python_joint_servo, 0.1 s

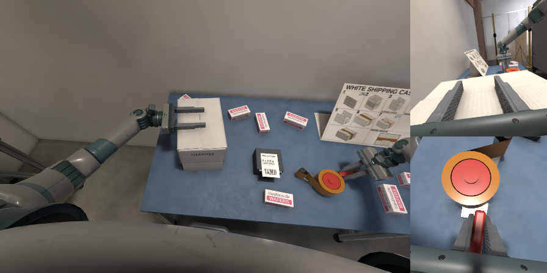R joints 41 58 -70 52 106 -66 57, 497 -572 815, -8 35 -93, 97 24 1, 22. L joints 22 33 -38 80 134 -54 80, 597 87 1011, 21 -98 -4, -98 -21 0, 70. Torso joints 917. Base. Head 8 58. Camera 123 7 1627, 52 7 -85, 14 -99 0
right.servo_j([0.708, 1.010, -1.220, 0.905, 1.849, -1.156, 0.991])
right.gripper.move(0.022)
left.servo_j([0.386, 0.579, -0.662, 1.388, 2.336, -0.942, 1.400])
left.gripper.move(0.070)
torso.move(0.917)
base.move(0.000, 0.000, 0.000)
head.move(0.139, 1.011)

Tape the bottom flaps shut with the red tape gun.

right.servo_j([0.759, 1.112, -1.224, 1.071, 1.843, -1.209, 1.091])
right.gripper.move(0.012)
left.servo_j([0.385, 0.580, -0.665, 1.386, 2.332, -0.939, 1.400])
